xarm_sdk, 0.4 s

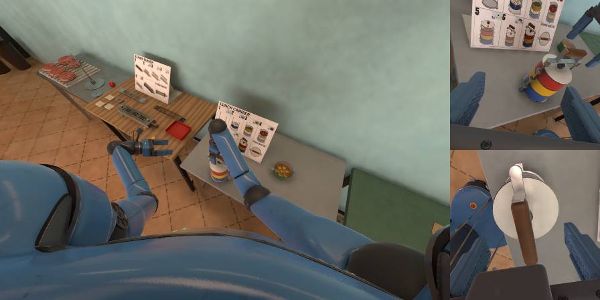R 510 99 1062, 0 0 -100, 91 -41 0, 94. L 508 378 1087, 44 -79 -43, -75 -58 31, 94. Base. Camera 100 10 1757, 54 7 -84, 14 -99 0
right.set_servo_cartesian([510.1, 98.6, 1061.8, 180.0, -0.2, 65.8])
right.set_gripper_position(850)
left.set_servo_cartesian([507.9, 378.0, 1086.6, 143.9, -58.0, -20.3])
left.set_gripper_position(850)
base.move(0.0, 0.0, 0.0)

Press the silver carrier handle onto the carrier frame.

right.set_servo_cartesian([518.9, 81.9, 1095.9, 180.2, -0.2, 64.5])
left.set_servo_cartesian([507.7, 378.1, 1086.7, 143.9, -58.0, -20.3])
base.move(-0.2, 0.1, 0.0)
